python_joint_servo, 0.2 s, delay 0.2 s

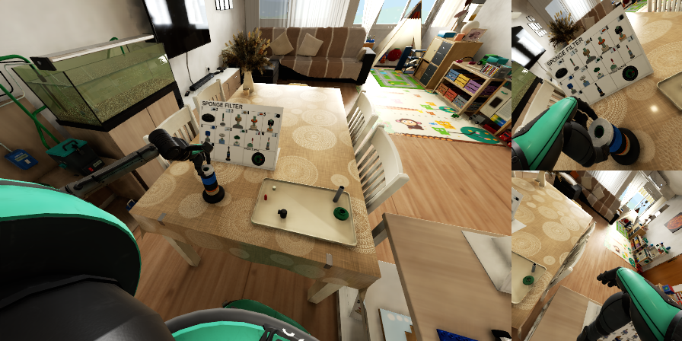R joints 8 111 18 112 101 -69 29, 444 -352 476, 0 0 -100, 100 0 0, 96, tips 15 -12 123, 21 106 124, 4 106 125, -13 107 122, -28 104 102. L joints -12 64 8 118 41 -62 44, 449 395 166, 4 -6 -100, -96 -29 -2, 33, tips 14 -15 124, 15 -79 125, 6 -45 62, -10 -43 56, -22 -41 51. Torso joints 314. Base. Head 23 42. Camera 102 33 613, 64 29 -71, 39 -92 -2
right.servo_j([0.146, 1.933, 0.307, 1.960, 1.760, -1.202, 0.507])
right.gripper.move(0.096)
right.move_thumb(0.015, -0.012, 0.123)
right.move_index(0.021, 0.106, 0.124)
right.move_middle(0.004, 0.106, 0.125)
right.move_ring(-0.013, 0.107, 0.122)
right.move_little(-0.028, 0.104, 0.102)
left.servo_j([-0.213, 1.111, 0.140, 2.054, 0.710, -1.087, 0.773])
left.gripper.move(0.033)
left.move_thumb(0.014, -0.015, 0.124)
left.move_index(0.015, -0.079, 0.125)
left.move_middle(0.006, -0.045, 0.062)
left.move_ring(-0.010, -0.043, 0.056)
left.move_little(-0.022, -0.041, 0.051)
torso.move(0.314)
base.move(0.000, 0.000, 0.000)
head.move(0.401, 0.733)

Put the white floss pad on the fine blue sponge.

left.servo_j([-0.215, 1.093, 0.113, 2.038, 0.678, -1.061, 0.774])
left.gripper.move(0.018)
left.move_thumb(0.015, -0.023, 0.123)
left.move_index(0.015, -0.071, 0.124)
left.move_little(-0.021, -0.041, 0.051)
head.move(0.400, 0.733)
